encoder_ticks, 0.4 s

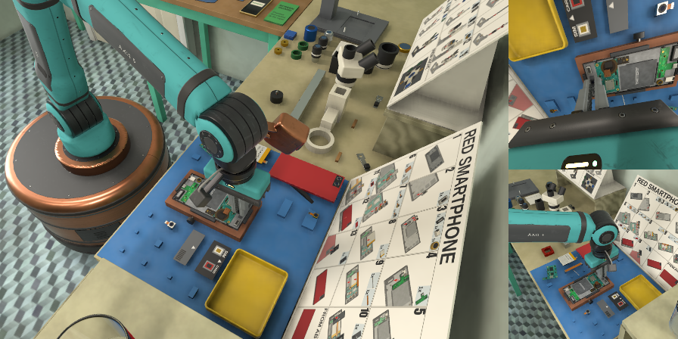R joints 10 16 91 1 70 -104, 809 -135 50, 4 0 -100, -100 -6 -4, 7. Camera 1005 -427 639, -30 53 -80, 86 52 2
2166,2234,3080,2056,2850,866,7

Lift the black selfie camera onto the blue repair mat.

2138,2285,3003,2052,2884,895,5
